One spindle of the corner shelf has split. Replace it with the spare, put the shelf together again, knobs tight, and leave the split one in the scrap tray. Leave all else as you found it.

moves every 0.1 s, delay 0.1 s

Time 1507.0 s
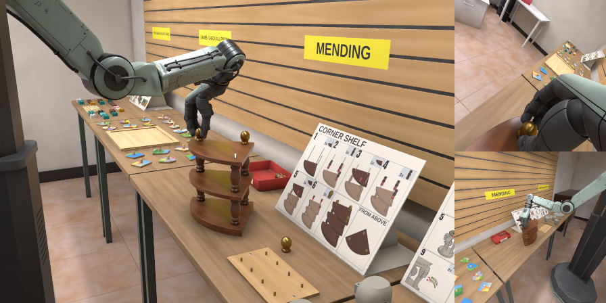C517 R477584573500600500442500582019t519537648i531574649m507575649r487551568e431535500

R499500500500519500500t503516496
R499501500500519500500t502514496i499494498m500494498
R499500500500518500500t502512497i499495498m500495498
R499500499500518499500t502511497m500496498
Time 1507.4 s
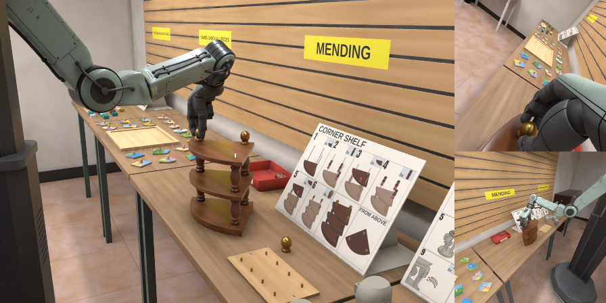C517 R477584573499600500468500595019t519536648i531574650m507575649r487551568e424541495

R499500500500519499500t502510498i499496499
R499500500500519500500i499495499
R499500499500518500500t503514496i499494498m500494498
R499500500500518500500
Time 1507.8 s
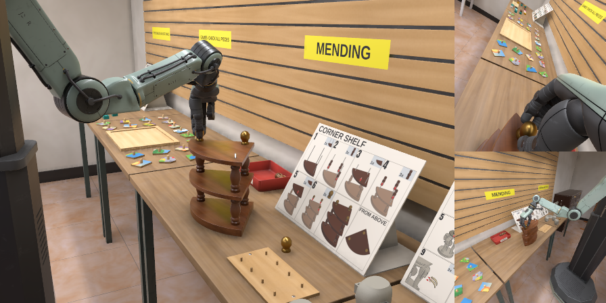C517 R477584573499600500496500600020t519536649i531574650m507575649r487551568e418545491

R499500500500519499500t503512497
R499500500500519499500
R499500500500519500500t502513496
R499500500500518500500
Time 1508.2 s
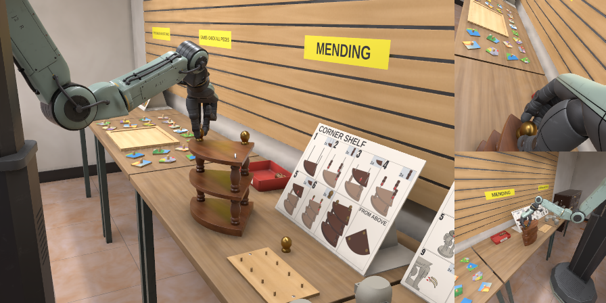C517 R477584573500600500524500597020t519537648i531575650m507576649r487551568e411549488

R499500500500518499500
R499500500500519500500
R499500500499519500500t503515496i498492498m500492497
R499500500499518500500t503516496i498491498m500491497
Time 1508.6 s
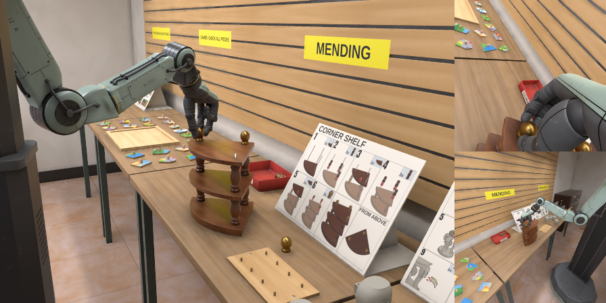C517 R477584573499600501551499586019t519537648i531575650m507576649r487551568e406551487

R499500500500518499500t503516495
R499500500500519499500
R499500500499519500500t502514496i499493498m500493498
R500501500499519500500t502512497i499494498m500494498
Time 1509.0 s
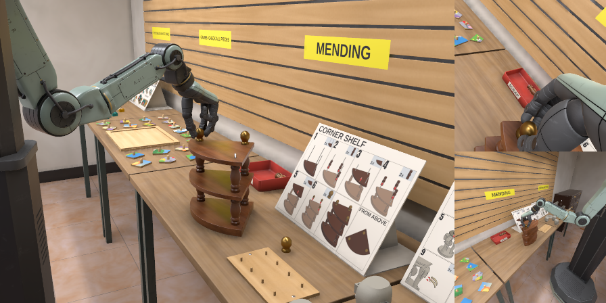C517 R477584573500600501573499568019t520537648i531575650m508575649r487551568e403552487

R500501500500519500500t502510497m500495498
R499500500499518500500t501509498i499495498
R499501500499518500500
R499501500499519500500t501510497i499494498m500494498
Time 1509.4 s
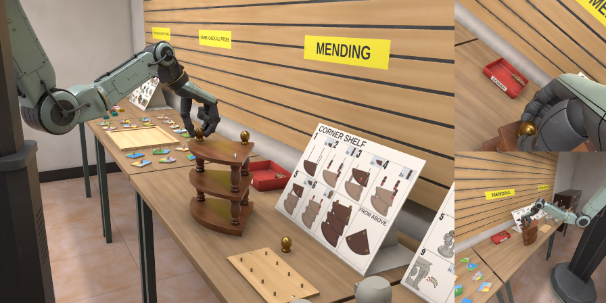C517 R477584573500600501589500545020t520537648i531575650m508576650r487551568e401551490

R499500500499519500500t502512497i498493498
R500500500500518500500t502513496i498492498m500493497
R500500500500518500500t502514496m500492497
R500500500499519500500
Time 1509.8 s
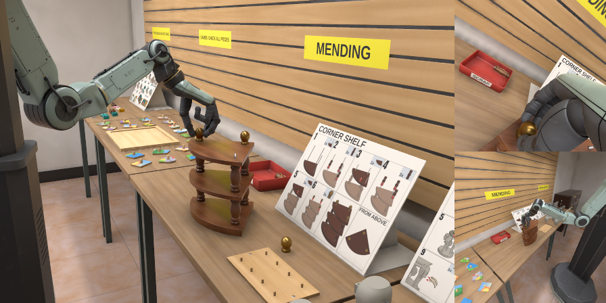C517 R477584573500600501598500518020t520537648i531575650m508576649r487551568e401550494

R500500501499519500500
R500500500499518500500t501514496
R500500500500518500500
R500500500500518500500
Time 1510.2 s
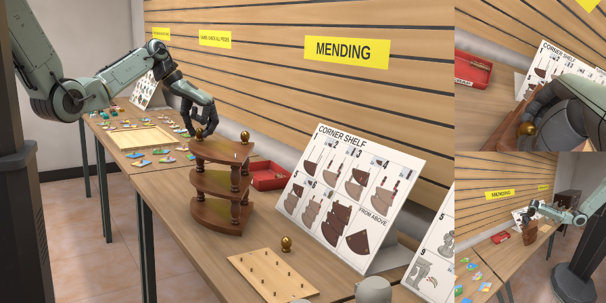C517 R477584574500600500599500489019t520537648i531575650m508575649r487551568e403547501

R500500500499518501500
R500500500499518501500t501513497m500493498
R500500500500518500500
R499500500500518500500m500494498
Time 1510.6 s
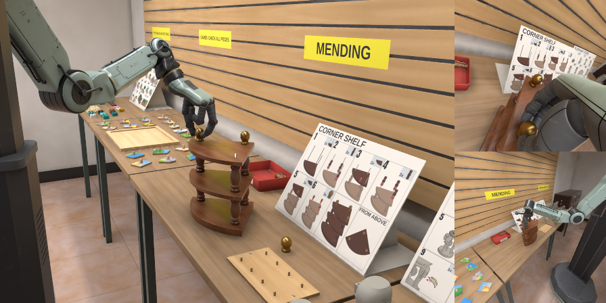C517 R477584574500600500592500461019t520537648i531575650m508575649r487551568e405543508

R499500500500519500500t501512497i499494498m500495498
R500501500499518500500t500510497i499495498m500496498
R500500500499518501500t500508498i499495499
R500500500500518501500
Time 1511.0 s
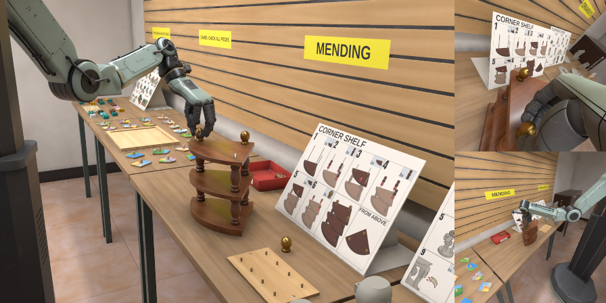C517 R477584574501600500577499437020t520537649i531575650m508575649r487551568e409537515

R500500500500518500500t500511497i499493498m500494498
R500500500500518500500
R500500500500515500500t501510497i499494498
R500500500500510500500m500495498
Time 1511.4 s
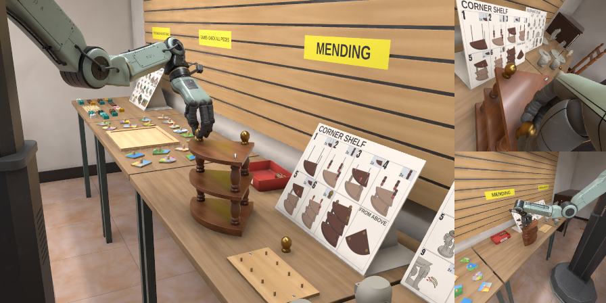C517 R478584574501600500556500417020t519536648i531575650m508575649r487551568e413530522

R499500500500505501500
Rt501512497i499494498m500494498
Rt501514496i498492498m500493498
Rt501515496
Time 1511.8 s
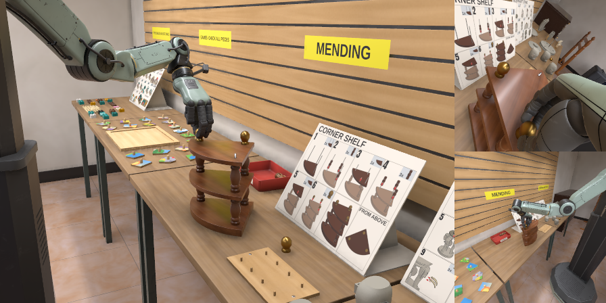C517 R478584574500600500548500412020t520537648i531575650m508575649r487551568e415527524

Rt501511497i499494498m500495498
Rt500504499i500498499m500498499
R500500500t500499500i501500500m500501500
Ri500501500
Rt500499500m500501500
Rt500499500i499501500m500501500
Rt500497500i500503500m500503500
Rt500493500i500508500m500508500r500499503
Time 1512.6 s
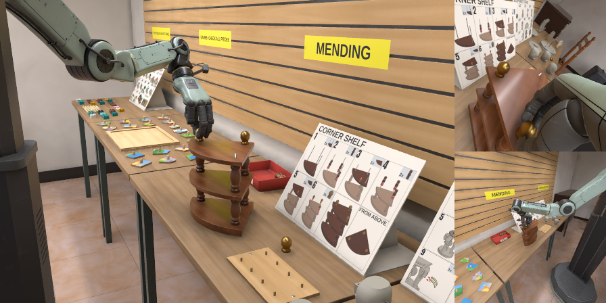C517 R478584574500600500548500412024t520534648i531577650m508577650r487551568e415527524

Rt500490500i500512500m500510500r500498507
Ri500509500m500508500r500497508
Rr500499507
Rr500499505
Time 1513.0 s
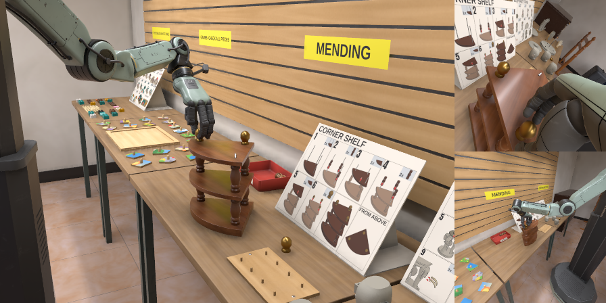C517 R478584574500600500548500413044t519525648i531588650m508587650r487548575e415527524

Rr500500503
R500500499r500500502
R501500498500499500500
R501500498500492500500
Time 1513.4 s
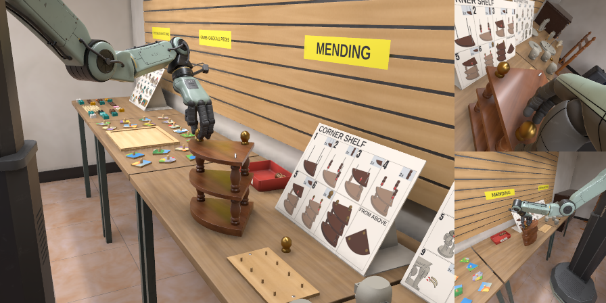C517 R478584573500600500549500413046t519524648i531589650m508588650r487548579e415527524

R500500499500484500500
R499500500500474499500
R499500500500466499500
R499500499500463500500
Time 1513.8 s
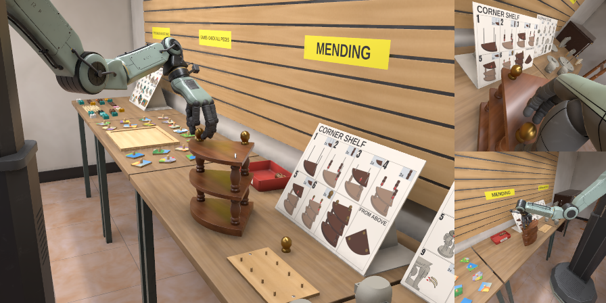C517 R478584573500600500573500432046t519524648i531589650m508588650r487548580e411534518

R499500499500463500500
R500501499501463499500
R500501500501463499500
R500501500500464500500
